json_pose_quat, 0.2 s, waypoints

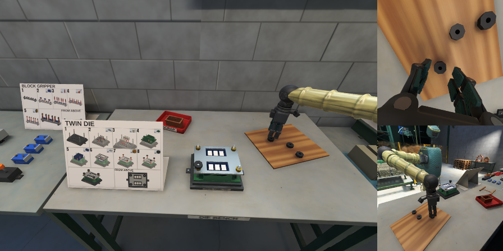R 820 -482 75, 0 0 -100, -91 41 0, 51. Base. Camera 137 -2 659, 79 -1 -62, -1 -100 0
{"arm": {"position": [0.820, -0.482, 0.075], "rotation": [0.002, 0.543, -0.839, -0.001], "gripper": 0.051}, "base": [0.000, 0.000, 0.000]}

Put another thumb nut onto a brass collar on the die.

{"arm": {"position": [0.820, -0.482, 0.064], "rotation": [0.001, 0.540, -0.842, -0.001], "gripper": 0.048}}
